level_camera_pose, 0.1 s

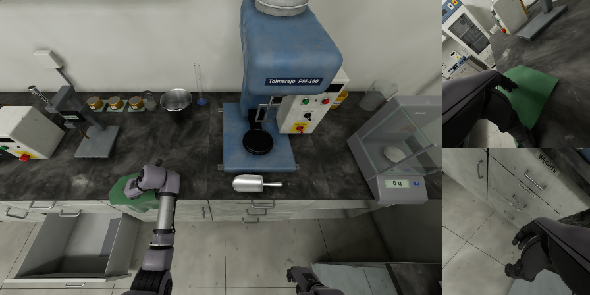R 270 812 -98, 0 90 -43, 0 43 90, 41, tips 15 19 124, 23 75 125, 5 75 125, -11 40 66, -27 38 59. L -339 735 248, -1 100 -1, 100 1 -6, 96, tips 15 13 123, 26 -104 125, 5 -106 125, -11 -40 66, -27 -38 60. Base. Head 0 57. Camera 1570, 0 84 54, 100 0 0
R567703225500590457500543590041t500500500i500500500m500500500r500500500l500500500 L415684312499600499600501494096t500500500i500500500m500500500r500500500l500500500 B500500500 E500500

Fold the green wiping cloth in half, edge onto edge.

R568703225500590457500543590042t500500501 L416684312501600499600499494096i500498500m500503500 E501500
